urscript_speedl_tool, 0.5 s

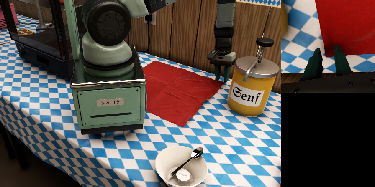R 367 541 940, 12 99 -9, -79 16 59, 28. Camera 573, 0 55 83, 100 0 0

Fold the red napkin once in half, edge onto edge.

speedl(in_tool([0.179, 0.034, -0.075, -0.30, 0.00, 0.00]), a=5)
rq_move(179)
